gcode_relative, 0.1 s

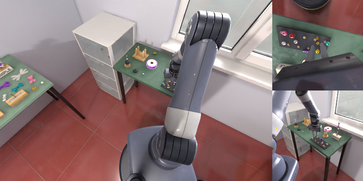R 492 -150 50, 0 -1 -100, 15 99 0, 20. Base. Camera 10 145 755, 53 -6 -85, -11 -99 0

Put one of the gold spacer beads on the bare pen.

G91 G1 X0.2 Y-0.1 Z-9.1
